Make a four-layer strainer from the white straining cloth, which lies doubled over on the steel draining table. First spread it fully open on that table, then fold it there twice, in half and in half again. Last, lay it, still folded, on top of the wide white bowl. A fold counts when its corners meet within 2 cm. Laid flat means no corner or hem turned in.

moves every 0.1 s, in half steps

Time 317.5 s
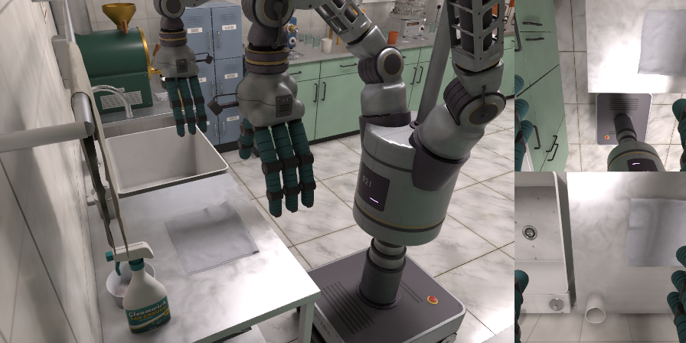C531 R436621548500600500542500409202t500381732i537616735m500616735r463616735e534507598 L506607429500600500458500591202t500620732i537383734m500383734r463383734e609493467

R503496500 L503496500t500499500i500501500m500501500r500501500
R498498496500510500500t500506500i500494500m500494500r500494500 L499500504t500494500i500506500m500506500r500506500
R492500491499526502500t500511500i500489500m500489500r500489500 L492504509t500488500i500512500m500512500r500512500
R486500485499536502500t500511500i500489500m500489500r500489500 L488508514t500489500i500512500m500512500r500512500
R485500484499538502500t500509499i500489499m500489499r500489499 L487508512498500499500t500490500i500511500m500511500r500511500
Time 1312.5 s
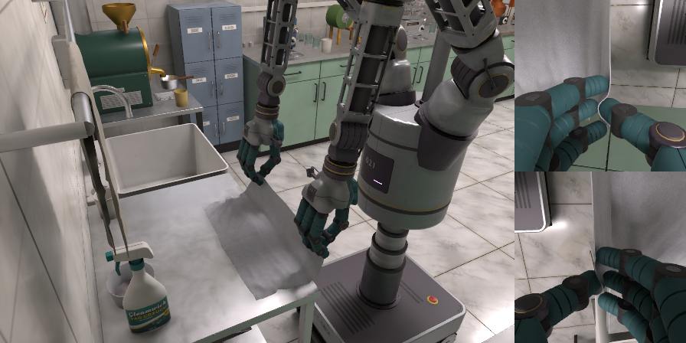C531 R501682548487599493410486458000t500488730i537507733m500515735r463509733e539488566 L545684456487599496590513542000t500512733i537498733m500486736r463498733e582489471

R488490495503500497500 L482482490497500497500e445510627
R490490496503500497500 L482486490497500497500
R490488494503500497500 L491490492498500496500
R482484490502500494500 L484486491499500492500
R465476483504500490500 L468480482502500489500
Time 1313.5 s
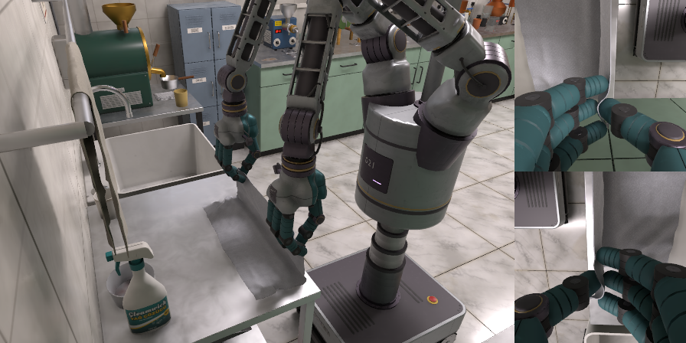C531 R484675541504600502409505458000t500488731i537508733m500515735r463509733e534492567 L528674448504600502590495542000t500512733i537498733m500486737r463498733e562504512

Rt500506497i500499500m500491497
hold
L503498500
Rt500507497
R497500497 L500500497
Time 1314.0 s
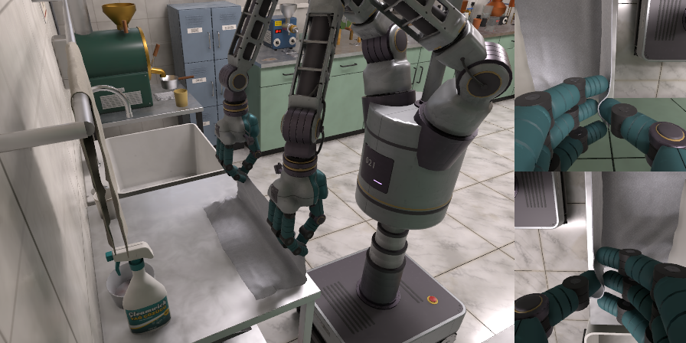C531 R485674541503600501409503458000t500488731i537507733m500515736r463508733e535492567 L528674448503600501590497543000t500512733i537498733m500486737r463498733e562503511

L503500497
R501498498
hold
hold
hold
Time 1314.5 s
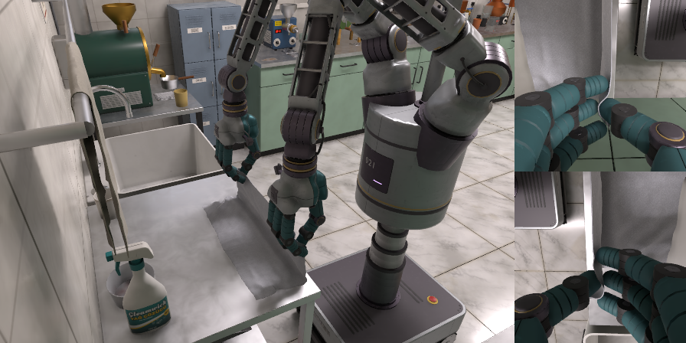C531 R484675540503600501409503458000t500488731i537507733m500515736r463508733e534492567 L528675447503600501590497543000t500512733i537498733m500486737r463498733e562503511

hold
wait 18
R479502487505500491500 L478502486505500491500
R456508475509500481500 L454508473509500481500
R441516467511500475500 L442516466511500475500
R444520470513500476500 L445520468513500476500e445604463
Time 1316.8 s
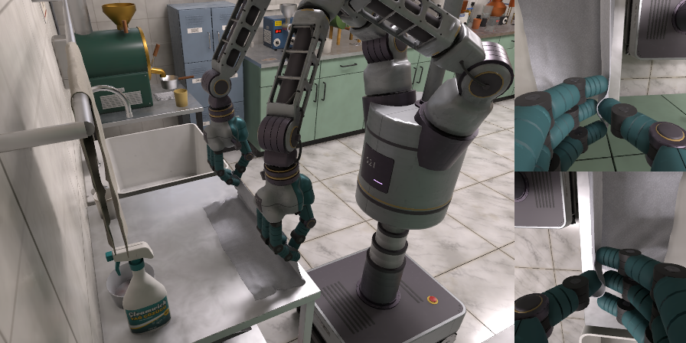C531 R477677536514599506411515458000t500488731i537507733m500515736r463508733e527502563 L521676444514599506589485542000t500512733i537498733m500486737r463498733e554516509

R454520476510500479500 L454520473511500481500e453600454
R463520479509500481500 L462520477510500482500
R465524483509500484500 L465524480509500484500
R465530483509500484500 L465532480509500484500
R466536484509500484500 L465538480509500484500
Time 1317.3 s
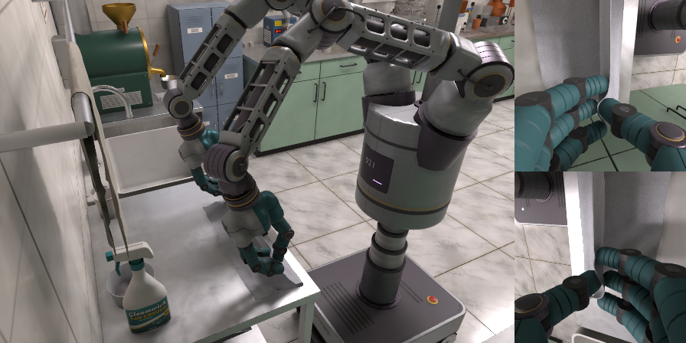C531 R467683531533593515416536460000t500488731i537507733m500515736r463508733e515528555 L510683438533593514584464540000t500512733i537498733m500485737r463498733e544541496

R468542485509500484500 L466542481510500485500
R472546486509500484500 L471546485510500485500
R479544490507500485500 L478546486509498487500
R490530496 L490530494
hold
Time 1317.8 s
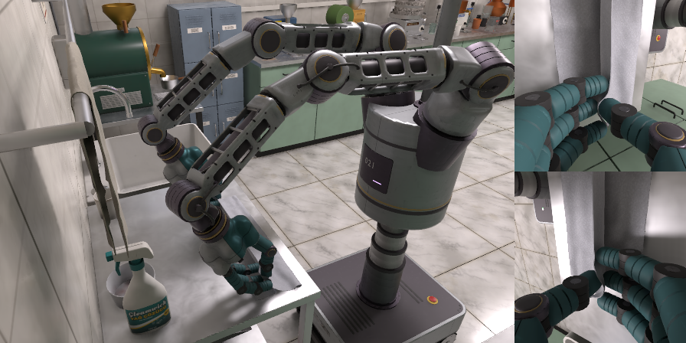C531 R460694528546586521422551463000t500488730i537507733m500515736r463508733e508559550 L503694434547586521577449537000t500512733i537498733m500485737r463498733e543568479

R505494504499500502500 L503494503502500504500
R505494504
hold
hold
L503496500
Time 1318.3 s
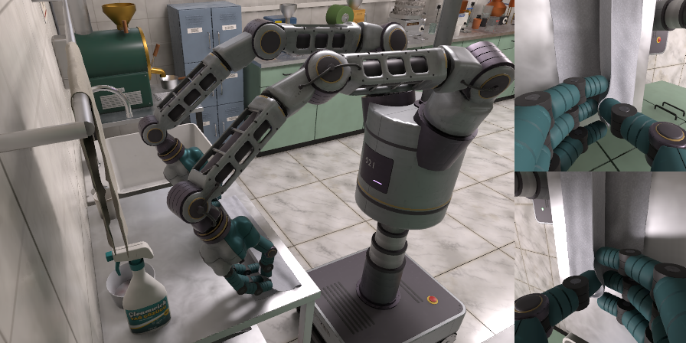C531 R460694528546586521422550463000t500488730i537507733m500515736r463508733e508559550 L503694435546586521578450537000t500512733i537498733m500485737r463498733e543568479

hold
hold
L503496500
hold
hold
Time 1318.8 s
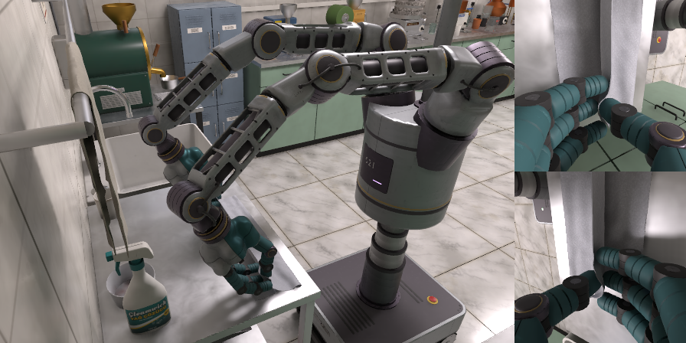C531 R460694528546587521422550463000t500488730i537507733m500515736r463508733e508559550 L503694435545586521578450537000t500512733i537498733m500485737r463498733e543567479

hold
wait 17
L503498500
R494500498 L495504496
R487506494501500498500 L487510494501500498500
R487512494 L484514491
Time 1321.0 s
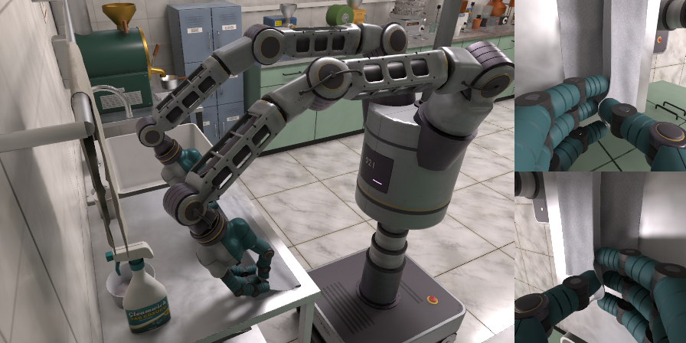C531 R458695527546586521422551463000t500488730i537507733m500515736r463508733e508563550 L501695434546586521578449536000t500512733i537498733m500485737r463498733e544571476

R491512495501500498500 L489516491501500498500
R495508496501500498500 L494512495501500498500
R497508497501500498500 L497510497
R498510499 L500510497501498498500
R500510500501500498500 L501508498
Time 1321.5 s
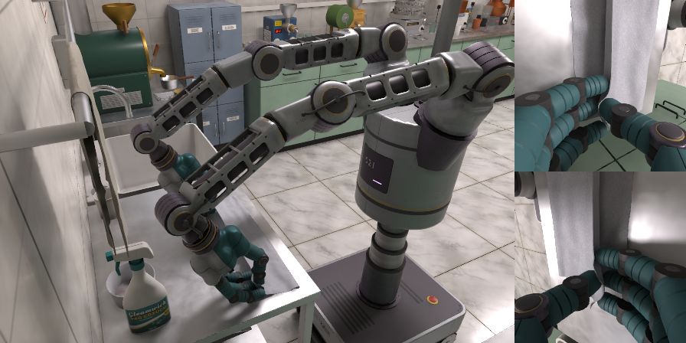C531 R456698526548585522423553464000t500488730i537507733m500515736r463508733e507575549 L498699432548585522577447536000t500512733i537498733m500485737r463498733e546583469

R502504501 L504504501
L506498502502500501500
hold
hold
hold
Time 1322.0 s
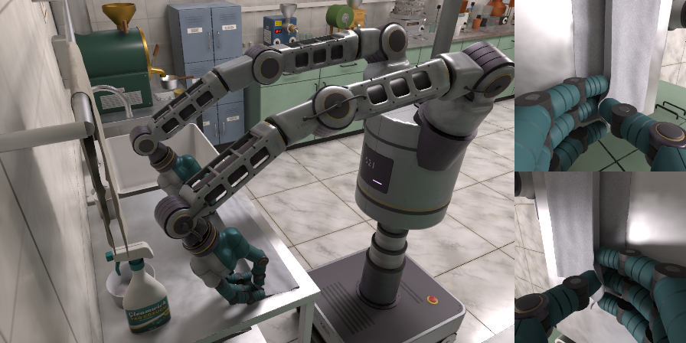C531 R456699526548585522423553464000t500488730i537507733m500515736r463508733e508578549 L498700432548585523577447536000t500512733i537498733m500485737r463498733e547586467

R502494501t500506497 L504494501m500512496r500499500
R500490500t500499499i500506501m500498498r500506501 L503492500t500497497i500493501m500505497r500492501
R502490501499500502500t500486501i500517502m500509499r500517502 L504492501499500502500t500512499i500481502m500492498r500482502
R503492503497500503500t500478502i500518501m500517500r500523502 L506492502499500504500t500522500i500480501m500485498r500480501
R503492503498500506500t500479502i500519501m500517500r500519501 L505490504498500506500t500524500i500482500m500482498r500482500
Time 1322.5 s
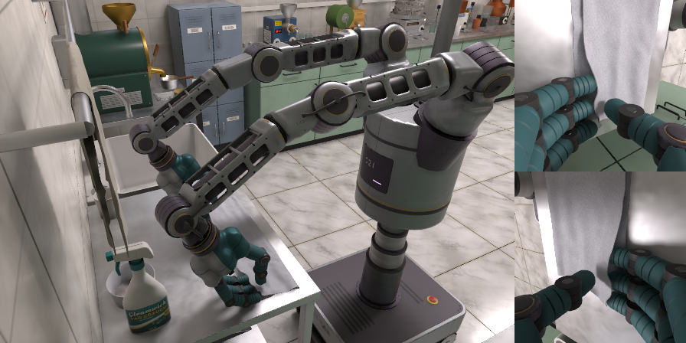C531 R455698526547586522423552464024t500474732i537522734m500526735r463525735e507576549 L498699432547586522578448536020t500525732i537480734m500476735r463481734e546583468

R503492500498500506500i500513500 L502490501t500515500i500484501m500487500r500483501
R501494498498500506500t500494500 L499494502495500506500i500489501
R498494499496500507500 L501496498495500509500r500493501
R498494499495500509500 L497492500495500509500e493480523
R497492500495500509500 L497492497495502509500
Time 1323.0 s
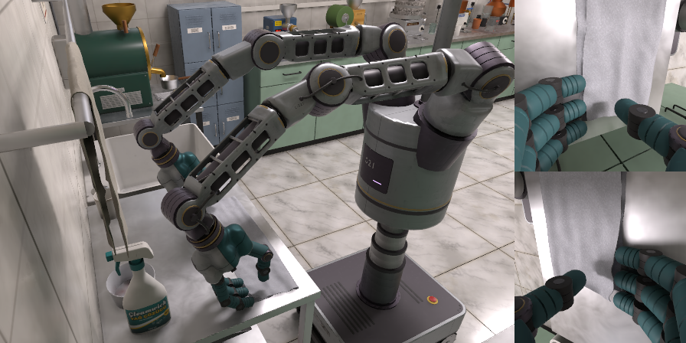C531 R454698525542589519419546462040t500465732i537533734m500533734r463532735e507566549 L496698431541589520580454538040t500535732i537468735m500467734r463468735e544574474

R497492497496500510500 L496492499495502509500
R495490496496500510500 L495490496495500509500
R495488496495500509500 L494490498495500509500
R496490499495500509500 L497490497495500509500
R494486498495500512500 L494484498494500510500
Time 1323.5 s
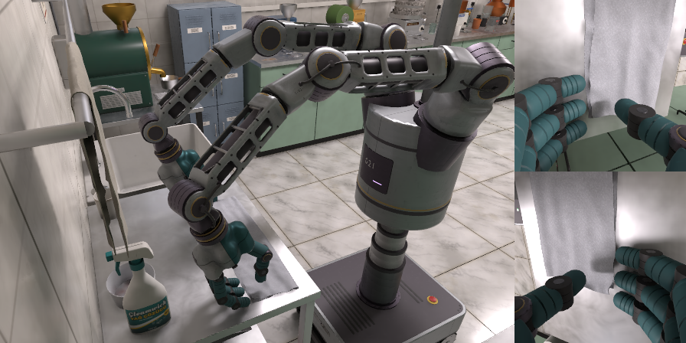C531 R452697524534593516416538461040t500465732i537533734m500533734r463532735e508556550 L494697430534593517584462539040t500535732i537468735m500467734r463467735e543566479

R497478497494500513500 L497478497492500512500
R498466499491500516500 L498468499490502515500
R503456500491500519500 L503456503490500518500
R510444504490500523500e529394509 L510444506489500522500e507408556
R518436507488500526500e539378516 L518436507486500525500
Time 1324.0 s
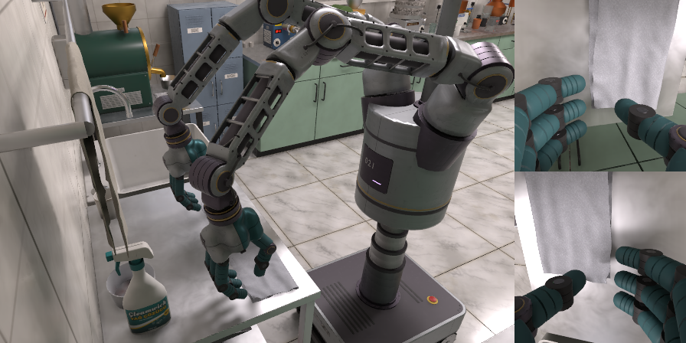C531 R451688524518598508411520459040t500465732i537533734m500533734r463532735e513534553 L494688430517598509589480542040t500535732i537468735m500467735r463467735e544546490

R523430510485500529500e549372526 L522432511482502530500
R528436514485500529500 L526436512482500530500
R522456508490498521500 L521456510489500519500
L510480504
R497500497501500498500
